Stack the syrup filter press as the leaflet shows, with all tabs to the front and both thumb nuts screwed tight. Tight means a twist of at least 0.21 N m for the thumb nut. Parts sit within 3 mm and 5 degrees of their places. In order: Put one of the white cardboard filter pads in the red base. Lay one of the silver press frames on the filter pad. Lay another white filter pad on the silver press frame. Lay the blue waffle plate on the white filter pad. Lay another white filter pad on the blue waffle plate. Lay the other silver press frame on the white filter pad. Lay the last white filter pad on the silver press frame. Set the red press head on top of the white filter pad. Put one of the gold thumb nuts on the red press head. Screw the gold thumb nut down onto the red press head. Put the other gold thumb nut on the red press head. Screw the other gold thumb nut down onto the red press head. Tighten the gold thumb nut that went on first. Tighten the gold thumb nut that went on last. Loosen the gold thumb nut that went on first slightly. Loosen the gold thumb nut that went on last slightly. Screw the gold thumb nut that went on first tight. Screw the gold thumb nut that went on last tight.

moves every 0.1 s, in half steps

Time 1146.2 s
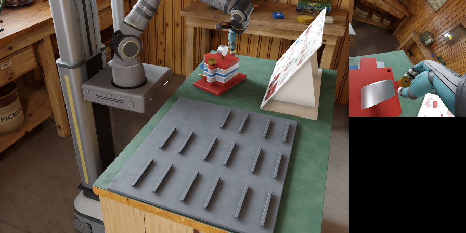C533 R556629573501600499509501600024t513521604i518558605m503558604e488569577

R500498500500508500500t502527491i499482495m500492498
R500498500500524500500t502526491m501492498
R500498500500528500500i499482494
R501500498500522500500
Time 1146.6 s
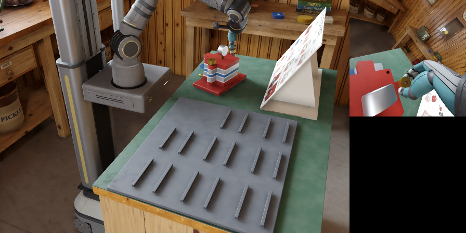C533 R556629573501600499520501598023t511521604i517557605m504557604e485567577

R501500498
hold
hold
hold
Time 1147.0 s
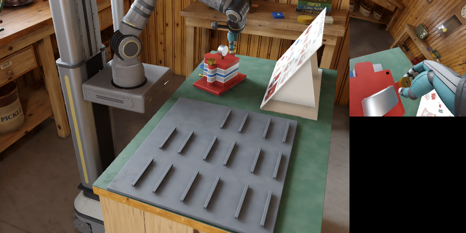C533 R556629573501600499523501597023t511521604i517557605m504557604e484567577

R503498499500516500500
R503498499500528500500
R503498499500528500500
Rt505526490i500483494
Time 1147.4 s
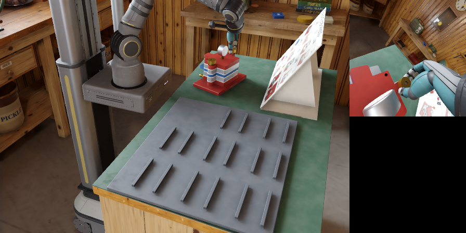C533 R556629573500600499535501594023t511521604i517557605m504557604e481565577

hold
hold
hold
hold
hold
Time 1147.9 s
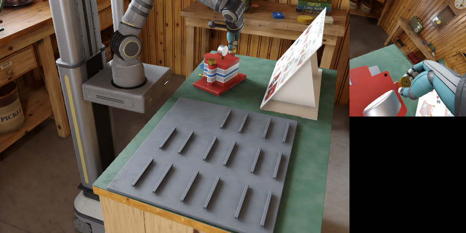C533 R556629573500600499536501593023t512521604i519557605m504557604e481565577

R501498498500516500500e487494505
R501498498500528500500
R501498498501528498500
hold
